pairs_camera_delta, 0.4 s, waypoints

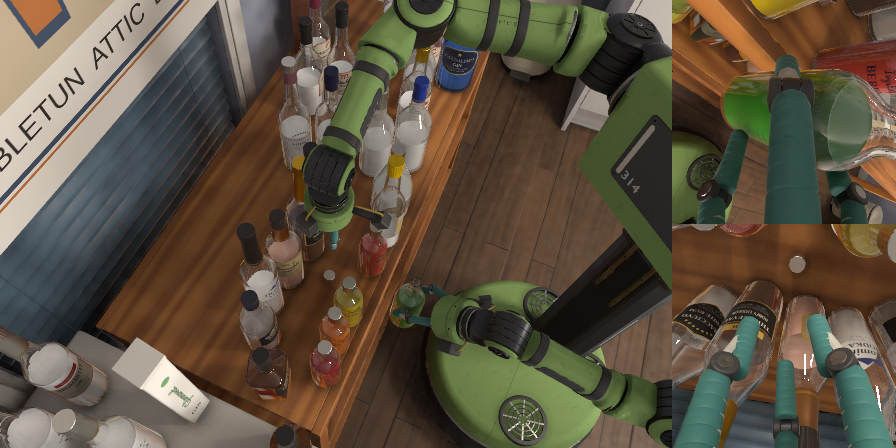R -13 14 979, -1 40 91, 27 88 -39, 40. L 154 168 1050, -56 -6 82, -53 -74 -42, 65. Camera 1071, 0 -50 -87

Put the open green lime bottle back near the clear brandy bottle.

R: position x=+13 y=-16 z=-38 rotation rx=+2.9 ry=+3.5 rz=+14.4 grip=+1 | L: position x=+0 y=+0 z=-1 rotation rx=+0.1 ry=-0.2 rz=+0.1 grip=-9
